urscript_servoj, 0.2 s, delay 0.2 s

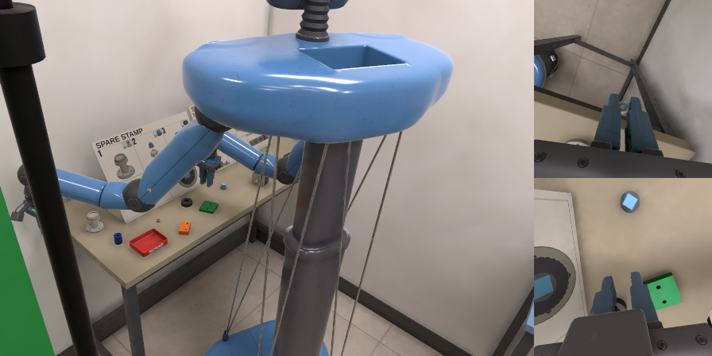R joints -40 24 86 -2 -107 95, 468 103 921, 6 0 -100, -82 -57 -5, 21. L joints 56 31 70 2 -99 -109, 394 662 900, 5 0 -100, 81 59 4, 12. Torso joints 726. Base. Camera -788 562 1782, 73 -43 -53, -46 -89 8
servoj([-0.7068, 0.4114, 1.5009, -0.0416, -1.8613, 1.6528]) # right
rq_move(198) # right
servoj([0.9752, 0.5455, 1.2157, 0.0422, -1.7313, -1.9099]) # left
rq_move(222) # left
set_torso([0.726])
set_base([0.000, 0.000, 0.0000])

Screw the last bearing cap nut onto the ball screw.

servoj([-0.7039, 0.4092, 1.5046, -0.0395, -1.8613, 1.6505]) # right
servoj([0.9742, 0.5423, 1.2238, 0.0422, -1.7350, -1.9083]) # left
rq_move(255) # left
set_base([0.000, 0.000, 0.1437])
